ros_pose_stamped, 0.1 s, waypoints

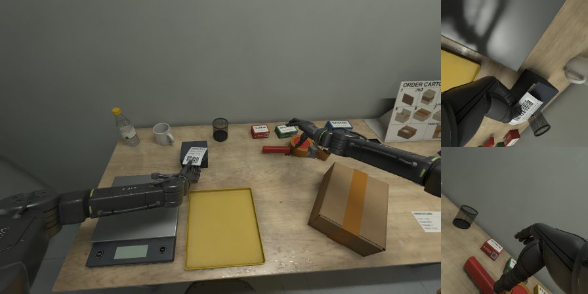R 641 -298 1052, 39 27 -88, 85 25 45, 81, tips 13 -11 103, 17 88 105, 3 90 105, -10 90 102, -24 88 86. L 544 119 989, 98 -20 0, 0 0 100, 0, tips 13 -35 103, 18 -46 106, 5 -44 107, -10 -54 102, -23 -54 93. Base. Head 0 49. Camera 133 -1 1559, 66 0 -75, 0 -100 0
right_pose: {position: {x: 0.6413, y: -0.2977, z: 1.0517}, orientation: {x: 0.568, y: 0.786, z: 0.230, w: 0.082}}
right_gripper: {position: 0.0806}
right_thumb: {thumb_x: 0.0128, thumb_y: -0.0107, thumb_z: 0.1029}
right_index: {index_x: 0.0174, index_y: 0.0879, index_z: 0.1046}
right_middle: {middle_x: 0.0030, middle_y: 0.0900, middle_z: 0.1050}
right_ring: {ring_x: -0.0103, ring_y: 0.0897, ring_z: 0.1022}
right_little: {little_x: -0.0237, little_y: 0.0876, little_z: 0.0859}
left_pose: {position: {x: 0.5442, y: 0.1187, z: 0.9886}, orientation: {x: 0.548, y: 0.447, z: 0.445, w: 0.549}}
left_gripper: {position: 0.0000}
left_thumb: {thumb_x: 0.0127, thumb_y: -0.0345, thumb_z: 0.1031}
left_index: {index_x: 0.0178, index_y: -0.0456, index_z: 0.1064}
left_middle: {middle_x: 0.0048, middle_y: -0.0441, middle_z: 0.1067}
left_ring: {ring_x: -0.0099, ring_y: -0.0544, ring_z: 0.1019}
left_little: {little_x: -0.0226, little_y: -0.0535, little_z: 0.0930}
base: {forward: 0.0000, left: 0.0000, turn_left: 0.000}
head: {pan: 0.000, tilt: 0.849}

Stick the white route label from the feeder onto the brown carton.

right_pose: {position: {x: 0.6412, y: -0.2978, z: 1.0516}, orientation: {x: 0.566, y: 0.788, z: 0.230, w: 0.080}}
right_thumb: {thumb_x: 0.0132, thumb_y: -0.0100, thumb_z: 0.1034}
right_index: {index_x: 0.0174, index_y: 0.0895, index_z: 0.1045}
right_middle: {middle_x: 0.0031, middle_y: 0.0898, middle_z: 0.1047}
right_ring: {ring_x: -0.0103, ring_y: 0.0899, ring_z: 0.1022}
right_little: {little_x: -0.0235, little_y: 0.0872, little_z: 0.0856}
left_pose: {position: {x: 0.5322, y: 0.1116, z: 1.0123}, orientation: {x: 0.546, y: 0.451, z: 0.446, w: 0.548}}
left_thumb: {thumb_x: 0.0124, thumb_y: -0.0370, thumb_z: 0.1026}
left_index: {index_x: 0.0180, index_y: -0.0482, index_z: 0.1065}
left_middle: {middle_x: 0.0047, middle_y: -0.0428, middle_z: 0.1060}
left_ring: {ring_x: -0.0098, ring_y: -0.0546, ring_z: 0.1019}
left_little: {little_x: -0.0225, little_y: -0.0536, little_z: 0.0930}
base: {forward: -0.0004, left: 0.0001, turn_left: 0.000}
head: {pan: -0.017, tilt: 0.849}
